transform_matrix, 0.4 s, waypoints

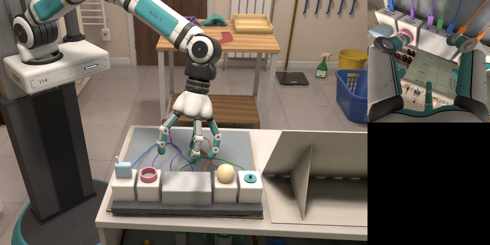R 760 69 1030, 13 -38 -92, 98 17 7, 122, tips 0 -70 147, 64 -21 147, 40 55 147, -41 56 147, -65 -21 147. Base. Camera 1299 -414 1560, -64 56 -53, 67 75 0
matrix: -0.125 0.984 0.130 0.760 0.912 0.166 -0.376 0.069 -0.391 0.071 -0.918 1.030; gripper: 0.122; thumb: 0.000 -0.070 0.147; index: 0.064 -0.021 0.147; middle: 0.040 0.055 0.147; ring: -0.041 0.056 0.147; little: -0.065 -0.021 0.147
base: 0.000 0.000 0.000

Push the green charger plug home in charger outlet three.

matrix: -0.248 0.943 0.221 0.746 0.802 0.327 -0.500 0.077 -0.544 0.053 -0.837 1.030; gripper: 0.101; thumb: 0.000 -0.059 0.147; index: 0.054 -0.017 0.147; middle: 0.033 0.046 0.147; ring: -0.033 0.046 0.147; little: -0.055 -0.018 0.147
